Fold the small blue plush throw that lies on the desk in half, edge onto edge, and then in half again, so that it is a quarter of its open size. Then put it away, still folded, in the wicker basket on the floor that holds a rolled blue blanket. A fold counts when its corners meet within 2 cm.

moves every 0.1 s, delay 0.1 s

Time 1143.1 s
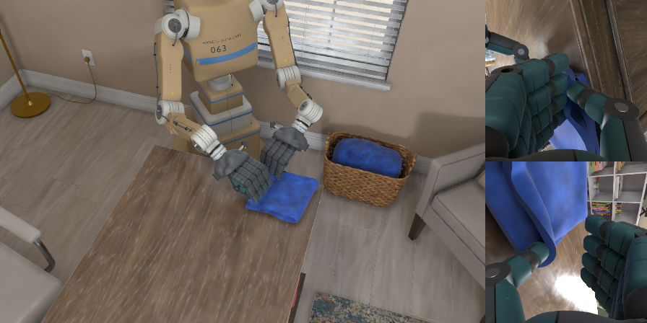C547 R514826510570554453540416463048t500461680i543535684m514535684r486535684l457535684e427815609 L530834546445560442541580544000t500514680i543493684m514493684r486493684l457493684e552813665

R496501496
R497500497
R498499499
hold
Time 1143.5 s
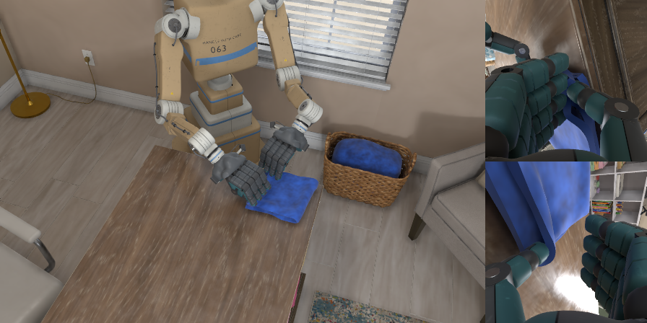C547 R512827509570554453540416463048t500461680i543535684m514535684r486535684l457535684e427815609 L530834546445560442541580544000t500514680i543493684m514493684r486493684l457493684e552813665

hold
R497499503
R495499504
R493500505
R492500506
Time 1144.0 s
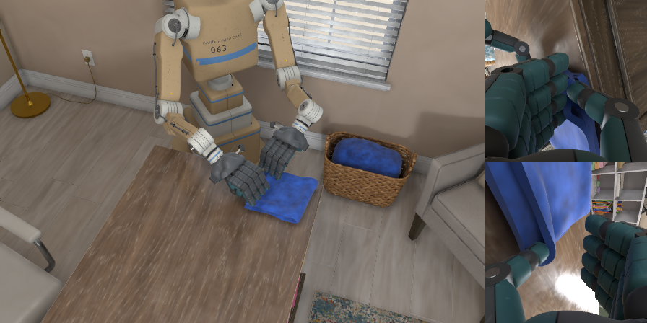C547 R511827509570554453539416463048t500461680i543535684m514535684r486535684l457535684e425816609 L530834546445560442541580544000t500514680i543493684m514493684r486493684l457493684e552813665

R491502506
R491501506
R490502507t500501501
R489501508t500500501
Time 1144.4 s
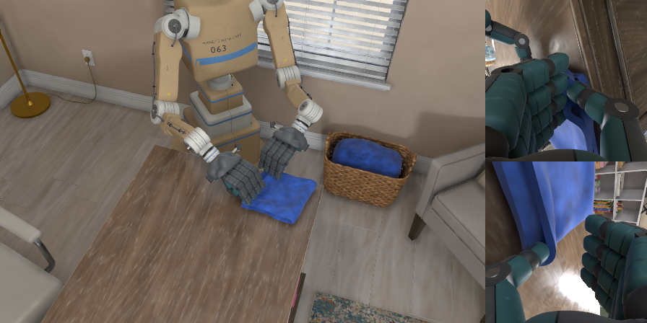C547 R507828512570554453539416463047t500462680i543535684m514535684r486535684l457535684e420818611 L530834546445560442541580544000t500514680i543493684m514493684r486493684l457493684e552813665

R488499509
R486497511
R485494516t500498500
R485492522t500497500
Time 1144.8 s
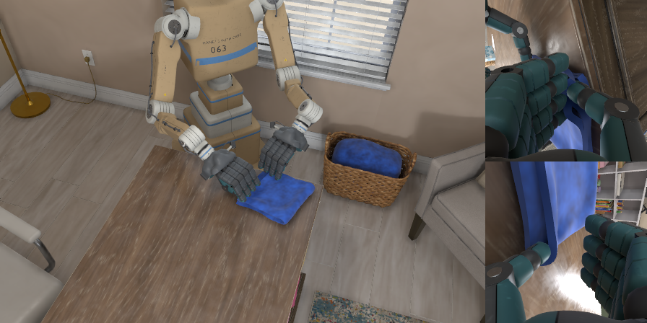C547 R502828516570554453539416463046t500464681i543535684m514535684r486535684l457535684e413820614 L530834546445560442541580544000t500514680i543493684m514493684r486493684l457493684e552813665

R488490527
R492491529
R496494520t500499500
R500497508t500500499
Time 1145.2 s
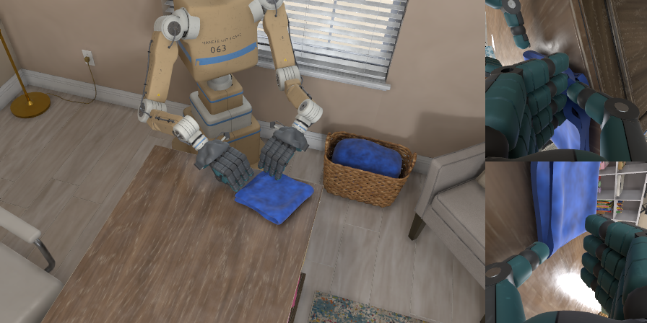C547 R497825527570554452540416463048t500461681i543535684m514535684r486535684l457535684e406823619 L530834547445560442541580544000t500514680i543493684m514493684r486493684l457493684e552813665

Rt500501500
hold
R501497501
R505494496
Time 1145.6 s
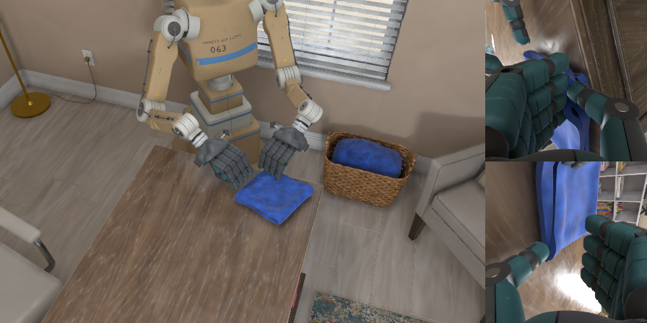C547 R497825527570554453540416463047t500462680i543535684m514535684r486535684l457535684e406823619 L530834547445560442541580544000t500514680i543493684m514493684r486493684l457493684e552813665

R510491491
R514490489
R514491489
R512494492
